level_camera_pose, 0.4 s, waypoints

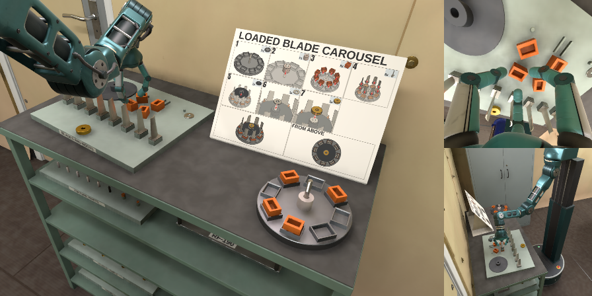R -257 454 870, 0 100 0, 79 0 -62, 46, tips 0 -31 152, 27 16 152, -28 16 152. Base. Camera 523, 2 59 80, 100 -4 0
R436614468500600500579500438046t500500500i500500500m500500500 B500500500

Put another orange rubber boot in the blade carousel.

R436619467500600500579500438046i500499500m500499500
